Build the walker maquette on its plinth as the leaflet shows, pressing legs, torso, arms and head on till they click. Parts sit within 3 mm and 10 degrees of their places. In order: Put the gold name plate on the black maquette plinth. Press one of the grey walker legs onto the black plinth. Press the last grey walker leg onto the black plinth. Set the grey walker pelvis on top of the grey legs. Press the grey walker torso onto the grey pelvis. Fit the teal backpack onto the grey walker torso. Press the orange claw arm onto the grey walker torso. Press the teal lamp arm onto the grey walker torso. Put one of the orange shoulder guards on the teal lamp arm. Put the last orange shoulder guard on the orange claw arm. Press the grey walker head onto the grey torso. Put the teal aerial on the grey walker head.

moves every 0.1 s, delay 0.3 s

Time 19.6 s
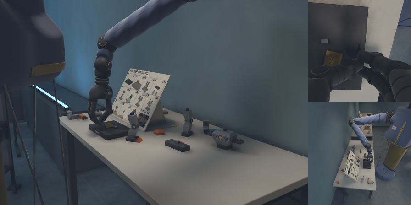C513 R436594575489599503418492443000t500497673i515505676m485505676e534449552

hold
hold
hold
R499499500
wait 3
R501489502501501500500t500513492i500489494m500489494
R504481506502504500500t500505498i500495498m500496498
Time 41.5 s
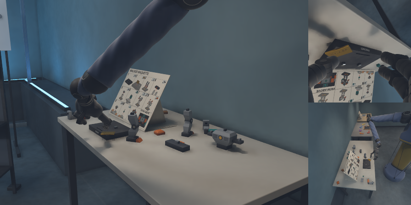C513 R438589551502567574407474526075t500450677i515548678m485548678e521466446

R507506499505498496500e498512494
R501503500503499498500
R499501500
hold
hold
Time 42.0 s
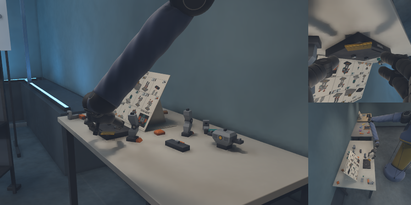C513 R448592550501556583402484512075t500450677i515548678m485548678e521471439

hold
R499498499
hold
R498498499
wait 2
R499504504e499505500
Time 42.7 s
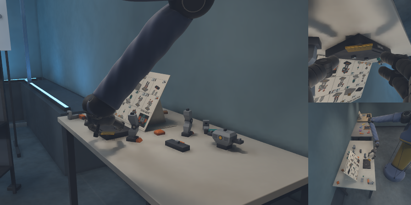C513 R448593550501555584402485512075t500450677i515548678m485548678e521472440

R500511508e497512502
R500515508500501500500e497513505
R499514508
R498510506
R499506504
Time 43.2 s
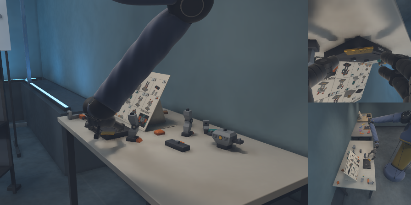C513 R448596553502554584402485512075t500450677i515548678m485548678e521475441

R499502501
hold
R499499499
hold
hold
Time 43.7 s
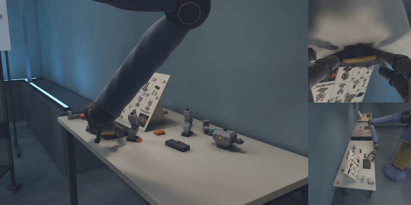C513 R448600555502554584402484513075t500450677i515548678m485548678e519479444

hold
Rt500508500i500492500m500492500
Rt500512500i500488500m500488500
Rt500512500i500488500m500488500
Rt500501500i500499500m500499500
Rt500504499i500497499m500497499
Rt500508498i500494499m500496499
Rt500511498i500491499m500492499
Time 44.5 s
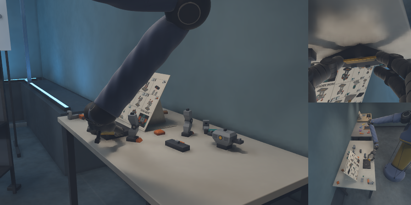C513 R448601555502554584402485513055t500460677i515538678m485538678e519479444

hold
Rt500509498i500489498m500495499
Ri500487498m500496500
hold
Rt500508499m500498500
hold
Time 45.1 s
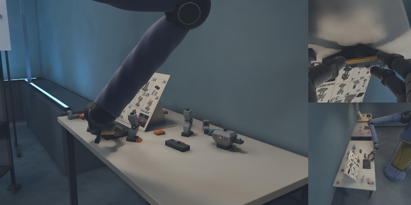C513 R448601555502554584402484513049t500464676i515540678m485531677e519479444

R499498499
R499496499
R499494499
R499492499
R499490499
R499489499
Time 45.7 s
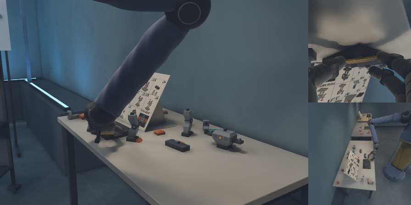C513 R448600555502554584402484513048t500463676i515539678m485529677e519479444

R499490499
R499492499
R499495499
hold
hold
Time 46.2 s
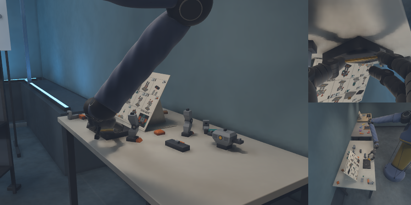C513 R448596555502555584402485513048t500463676i515539678m485529677e520476442

R494488506500499499500
R490479512499498496500
R490482512497496491500
R493490508495494486500e501492508
R495493505494492484500e501491508
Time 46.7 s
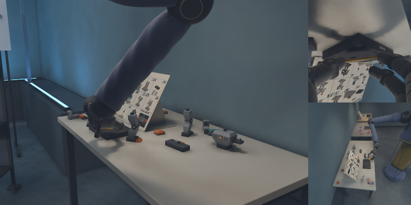C513 R448594556502554584402485512048t500463676i515539678m485529677e520476441

R495494505493491484500
R494496504493491484500
R494495504493491484500
R494495505493491484500
R495495506493491485500
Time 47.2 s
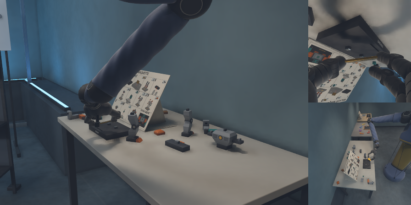C513 R445589561506561579400509500048t500463676i515539678m485529677e521472445

R494494507492491485500
R494494506492491485500e499490517
R495494505492490486500
R495495505491490486500
R494495505491490486500
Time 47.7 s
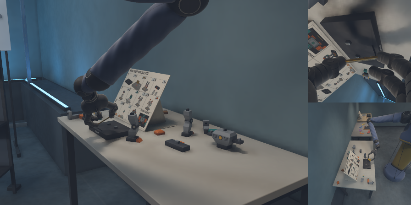C513 R442587564512568573409536481048t500464676i515540678m485529677e520470452

R493496505491490486500
R494495505491489486500
R494494506491489487500
R494495506490489487500e490492535
R494496506490490487500e487492540
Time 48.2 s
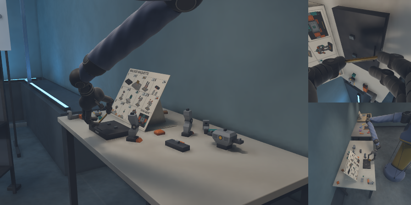C513 R440585567517574565427554458048t500464676i515540678m485529677e518466463

R495497506490490487500e487493539
R495497506490489487500
R494498505489489487500
R493499505489489488500
R493500505489489488500
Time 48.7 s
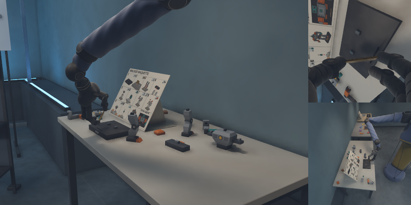C513 R438584570523579557452560436048t500464676i515540678m485529677e513463480

R494502504489489488500
R494503504489489488500
R494505504489489489500e480495533
R495505503489488490500
R496505502488488490500
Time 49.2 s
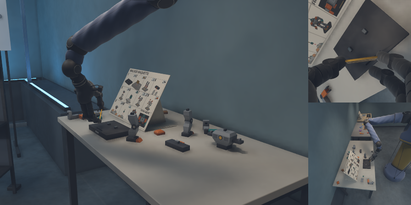C513 R436584573529583548482554418048t500464676i515540678m485529677e504460498

R497506501488488490500
R496506502488488490500
R497506501488488490500
R496505499488487491500
R497505499489488492500
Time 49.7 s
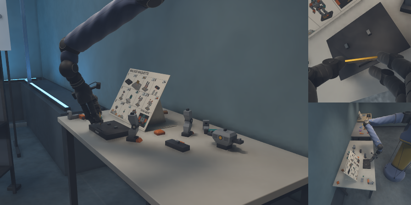C513 R434587575535586538511537408048t500464676i515540678m485529677e494458513

R498505500490489493500
R498506500492492494500
R498507500495495496500
R498505499
hold
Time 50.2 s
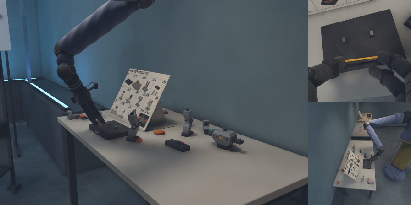C513 R434591575540587529536513408048t500464676i515540678m485528677e486458523

R499498499500500500500
R499498499
hold
hold
hold
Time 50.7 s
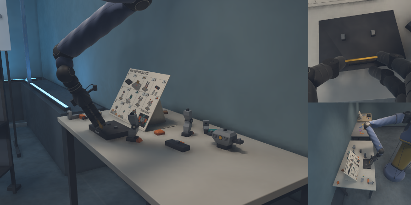C513 R434594575542587527541508409048t500464676i515540678m485528677e483459525

R498499498500500499500e496494505
R497500498e490492509
R495500498500500498500e490493511
R496501497e490495509
hold
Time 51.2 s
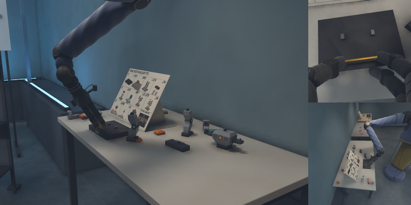C513 R434594575543586527541508409048t500464676i515540678m485529677e482458527

R499499499500500499500
hold
hold
R499498500
R499499500
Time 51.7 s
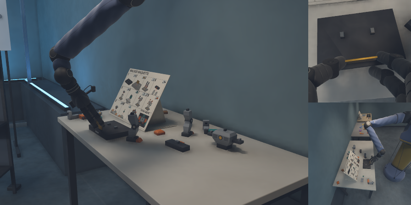C513 R433595574544586526541507409048t500464676i515540678m485528677e478456531

R499500500
R499501500
hold
R498500499
hold
R499500499
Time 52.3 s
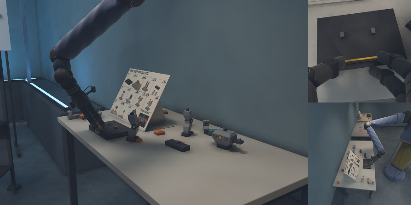C513 R433596575545586526541507409048t500464676i515540678m485528677e478456531

hold
hold
R499499499
R500498499
R499497499
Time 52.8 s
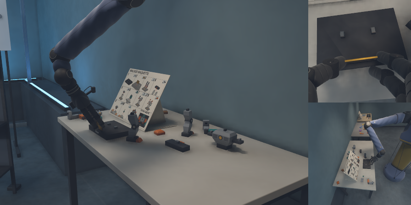C513 R433596575545585527541507409048t500464676i515540678m485528677e478456531

hold
hold
hold
R499498498
hold
hold
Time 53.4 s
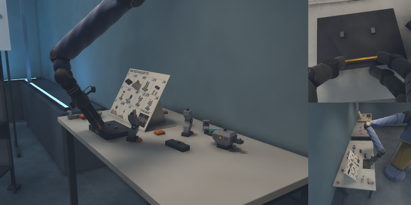C513 R433596575545586526541507409048t500464676i515540678m485528677e478456531

R498499499
R497499499
R497498498
hold
hold
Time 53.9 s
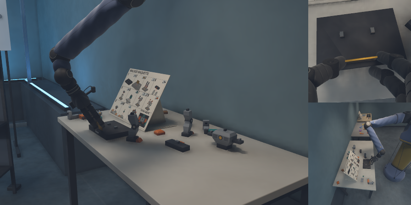C513 R433596574545586526541507409048t500464676i515540678m485528677e478456531

hold
R499499500
Rt500507499i500486497
R499500500
hold
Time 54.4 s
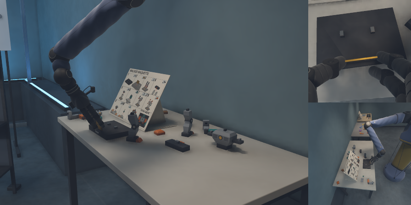C513 R433596574545586526541507409048t500464676i515540678m485529677e478456531

hold
R498498499
hold
hold
R499498499
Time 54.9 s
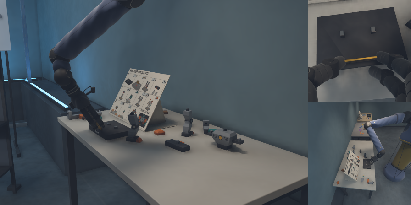C513 R433596574545586526541507409048t500463677i515539678m485528677e478457531

hold
R500499499
R500500499
R500501499
R500502499
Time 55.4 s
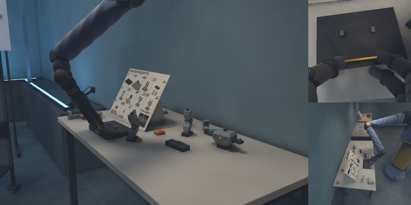C513 R433596574545586526541507409048t500463677i515539678m485528677e478457531

R500502499
R499501499
R499502499
hold
R499501500t500509498
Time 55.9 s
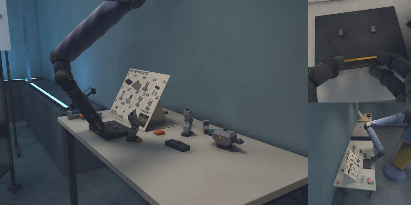C513 R433598574545586527541507409048t500463677i515539678m485528677e478457531

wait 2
R500500500t500505499i500494499
R500499500t500499500i500499500
Rt500498500i500501500m500502500
Rt500497500i500503500m500503500
Rt500496500i500504500m500505500
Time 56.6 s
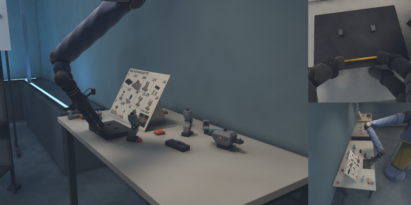C513 R433598574545586526541506409048t500463677i515539678m485528676e477458531

Rt500492500i500508500m500514502
Rt500490500i500510500m500523502
Ri500505500m500525502
Rm500517501
Rm500503501
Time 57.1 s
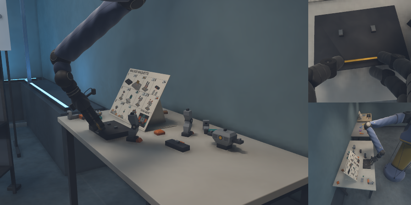C513 R433598575545586526541506409057t500458677i515543678m485530675e478458531

R498494499m500497501
R497484498m500495500
R496475497499499500500t500505500i500493500m500494500
R496470497498498501500t500510500i500490500m500489500e509480494
R498465498496495502500t500506500i500496500m500496500e515475488
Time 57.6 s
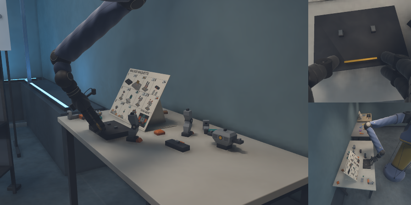C513 R433598575545586526541507409078t500450677i515549678m485551678e478458531

R502462497492491503500t500501500i500499500e522471480
R508461495489488504500t500501500i500499500m500499500
R514462493489487505500t500511498i500491499m500491499
R521468489490487506500t500502500i500498500m500498500
R529475487490487506500t500504499i500497499m500497499
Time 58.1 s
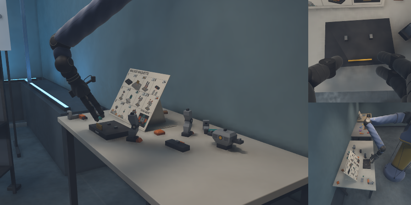C513 R433582573540588524548502413064t500457677i515543678m485543678e484446526

R534484486490486506500t500497500i500501500m500500501
R536492486491486507500t500499500m500499500e533496446
R536497485492486507500
R536499484492486507500
R536498483492485507500
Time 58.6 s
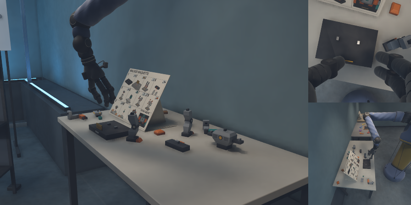C513 R445568568526595515569493428055t500461676i515538678m485539678e502436502

R536498485493485508500
R535499486494486507500
R532501487495488506500e510502471
R525503488496491505500
R515505492498494504500
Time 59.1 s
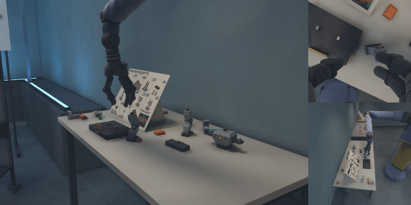C513 R465567560510599506587494450056t500460676i515538678m485539678e515436477

R507505495499496502500
R502502497499498501500
hold
hold
R497508498
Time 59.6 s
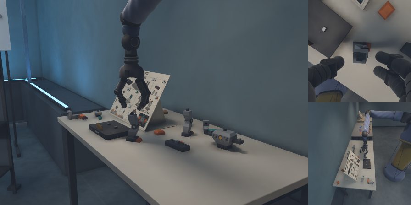C513 R476570555501600501594500465056t500460676i515538678m485539678e519438466

R496517497500500499500
R496522498
R497521500
R498515499e500513502
R499508499e502513497
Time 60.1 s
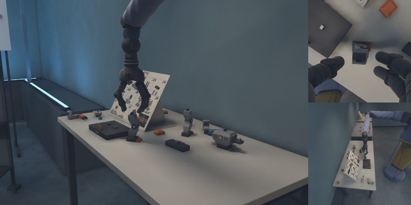C513 R476574554500600500594500465056t500460676i515538678m485539678e518439467

R499503498e502509498
hold
hold
hold
Rt500504500i500496500m500496500
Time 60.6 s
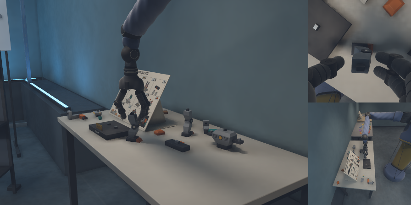C513 R476582554501600500594499465056t500460676i515538678m485539678e518444469

Rm500495500
R499498499t500504500i500496500
Rt500504500i500496500m500495500
Rt500504500i500496500m500495500
Rt500504500i500496500m500495500
Rt500504500i500496500m500495500
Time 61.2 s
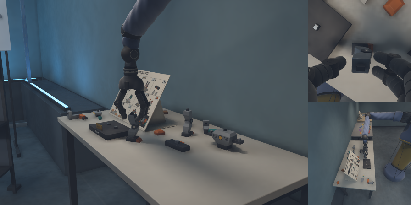C513 R476582554501600500594499465048t500464676i515535678m485534678e518444469

Rt500504500i500496500m500495500
Rt500504500i500496500m500495500
Rt500504500i500496500m500495500
Rt500504500i500496500m500495500
Rt500504500i500496500m500499500
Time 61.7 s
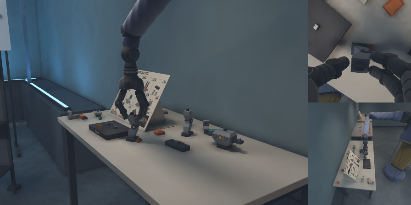C513 R476582554501600500594499465036t500470676i515529678m485528678e518444469

Rt500503499i500498499m500497499
Rt500513495i500491497m500489496
Rt500522491i500484494m500482493
Rt500525490i500481494m500480493
Ri500481494m500480493
hold
R499495499t500523491
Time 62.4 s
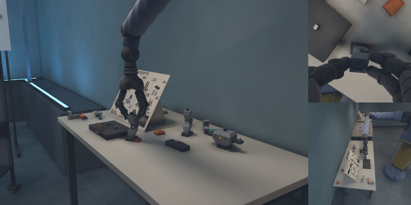C513 R476582554501600500594499465028t500475676i515526677m485524678e518444469

R498491498
R498488498
R498486498
R499487498
R499489499
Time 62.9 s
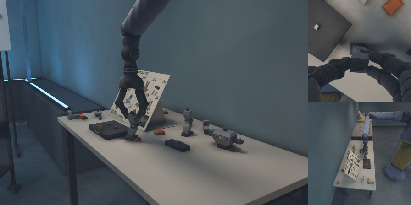C513 R476581554501600500594499465027t500475675i515525677m485524678e518444468

hold
hold
hold
hold
R499495499500504500500
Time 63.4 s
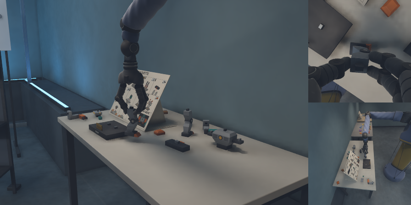C513 R475576554501600500594499465027t500475675i515525677m485524678e519442466

R498492499500509500500
R498490501500514500500
R498488502500517500500
R496486502500519500500
R494487503500520500500e499496503
